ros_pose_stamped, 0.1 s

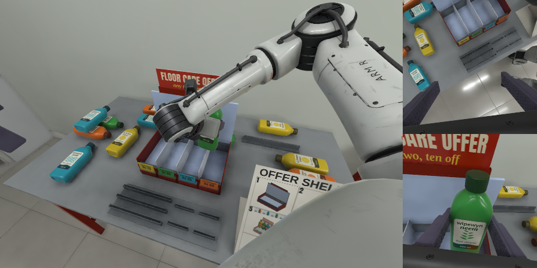R 497 -284 250, 47 -66 -58, -82 -58 0, 70. L 471 139 438, 10 -24 -97, -92 -38 0, 128. Base. Head -30 43. Camera 142 -42 594, 63 -37 -68, -50 -87 0
right_pose: {position: {x: 0.4967, y: -0.2844, z: 0.2499}, orientation: {x: 0.790, y: -0.408, z: 0.407, w: 0.209}}
right_gripper: {position: 0.0702}
left_pose: {position: {x: 0.4708, y: 0.1391, z: 0.4377}, orientation: {x: 0.825, y: -0.550, z: 0.109, w: 0.072}}
left_gripper: {position: 0.1280}
base: {forward: 0.0000, left: 0.0000, turn_left: 0.000}
head: {pan: -0.524, tilt: 0.752}

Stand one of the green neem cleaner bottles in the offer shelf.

right_pose: {position: {x: 0.5272, y: -0.2538, z: 0.2512}, orientation: {x: 0.785, y: -0.367, z: 0.452, w: 0.210}}
right_gripper: {position: 0.0603}
left_pose: {position: {x: 0.4702, y: 0.1396, z: 0.4374}, orientation: {x: 0.825, y: -0.550, z: 0.109, w: 0.072}}
head: {pan: -0.525, tilt: 0.752}
